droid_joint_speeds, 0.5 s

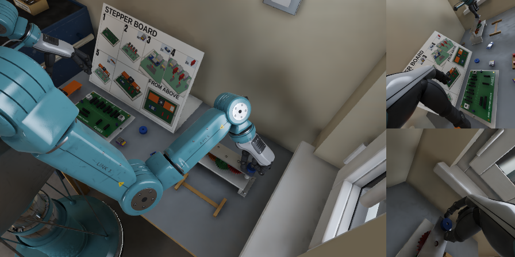R joints 5 26 35 95 -15 -99 69, 281 -637 118, 0 0 -100, -32 -95 0, 15, tips 3 25 125, 26 66 126, 7 45 69. L joints 39 20 -59 119 33 -80 18, 367 -15 180, 0 0 -100, -59 80 0, 96, tips 15 12 123, 21 -106 124, 4 -106 125. Torso joints 405. Base. Camera -120 -539 786, 57 12 -81, 31 -95 7

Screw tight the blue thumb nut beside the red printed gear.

[0.00, 0.00, 0.00, 0.00, 0.00, 0.00, 0.00, 1.00, 0.023, 0.021, -0.001, -0.013, -0.027, -0.006, 0.000, 0.000, 0.000, 0.00, 0.00, 0.00, 0.00, 0.00, 0.00, 0.00, 0.00, 0.000, 0.000, 0.000, 0.000, 0.000, 0.000, 0.000, 0.000, 0.000, 0.000, 0.000, 0.000, 0.000]
